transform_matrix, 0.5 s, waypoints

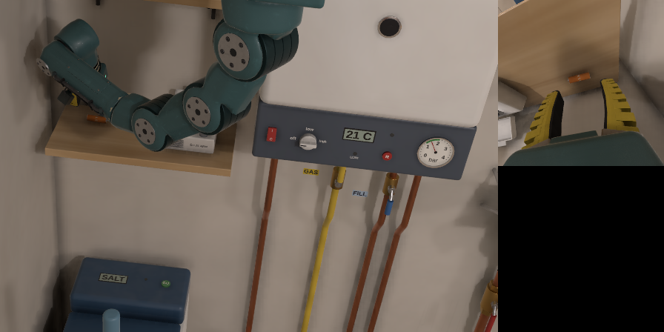R 354 -418 1178, -4 -43 -90, 100 -8 0, 65. Camera 3 1121 2131, -1 -82 -57, -99 -6 10
matrix: 0.073 0.997 -0.040 0.354 0.899 -0.083 -0.431 -0.418 -0.433 -0.004 -0.902 1.178; gripper: 0.065

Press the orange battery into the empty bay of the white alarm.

matrix: 0.067 0.997 -0.033 0.355 0.897 -0.075 -0.435 -0.422 -0.436 -0.001 -0.900 1.177
